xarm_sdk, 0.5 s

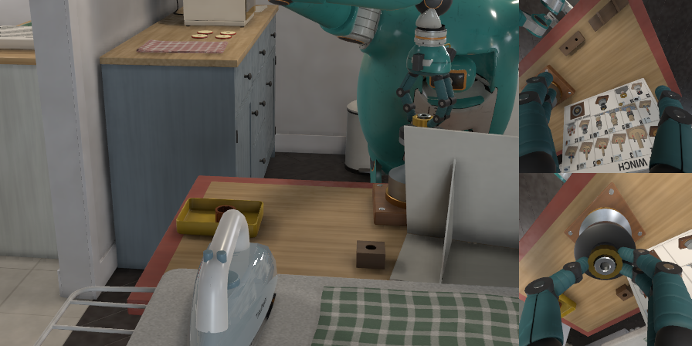R 407 -147 206, 0 0 -100, 73 68 0, 35, tips 0 -28 145, 12 23 146, -12 24 147. L 479 152 303, 0 0 -100, 75 67 0, 126, tips 0 75 145, 12 -74 147, -12 -74 147. Camera 1777 -532 610, -93 4 -35, 4 100 0
right.set_servo_cartesian([407.4, -147.5, 206.3, 179.9, -0.1, 133.0])
right.set_gripper_position(234)
right.move_thumb(0.0, -28.2, 145.0)
right.move_index(11.5, 23.3, 146.4)
right.move_middle(-11.5, 24.0, 146.6)
left.set_servo_cartesian([479.1, 151.6, 303.4, 180.0, 0.1, 131.8])
left.set_gripper_position(850)
left.move_thumb(0.0, 75.1, 145.4)
left.move_index(11.5, -74.1, 146.5)
left.move_middle(-11.5, -74.1, 146.5)

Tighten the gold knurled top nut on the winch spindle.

right.set_servo_cartesian([406.9, -148.3, 206.2, 180.0, -0.1, 72.1])
right.set_gripper_position(133)
right.move_thumb(0.0, 0.6, 133.9)
right.move_index(11.5, 1.3, 138.3)
right.move_middle(-11.5, 0.0, 137.6)
left.set_servo_cartesian([478.9, 151.2, 303.5, 180.0, 0.1, 131.8])
